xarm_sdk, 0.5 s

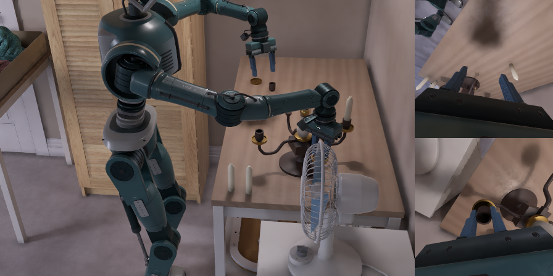R 625 -207 977, 0 0 -100, -74 68 0, 30. L 451 254 1043, 13 -22 -97, 85 53 0, 72. Base. Camera 398 -1610 1940, -8 84 -54, 100 7 -3
right.set_servo_cartesian([624.6, -206.7, 976.7, 179.9, 0.1, -132.6])
right.set_gripper_position(228)
left.set_servo_cartesian([451.2, 254.1, 1042.5, -179.7, 15.0, 122.1])
left.set_gripper_position(557)
base.move(0.0, 0.0, 0.0)

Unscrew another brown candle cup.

right.set_servo_cartesian([624.8, -206.8, 976.6, 179.9, 0.2, -88.7])
right.set_gripper_position(203)
base.move(0.1, 0.1, 0.0)
